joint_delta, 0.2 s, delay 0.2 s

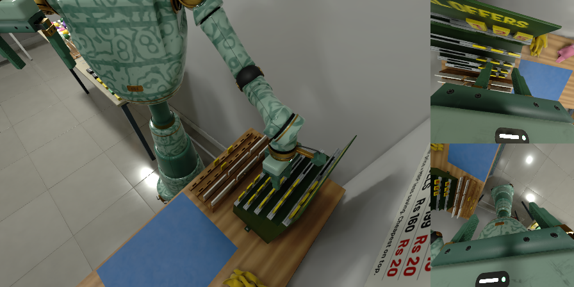R joints 122 25 -93 106 -96 112 -136, 342 -65 714, 0 0 -100, 0 -100 0, 110. L joints 27 35 2 82 66 -124 81, 473 508 411, 18 19 -97, 74 -68 1, 43. Torso joints 712. Base. Camera 728 337 959, -57 -4 -82, -3 100 -3

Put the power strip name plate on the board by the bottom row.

L303539582659589496409500 B500500500
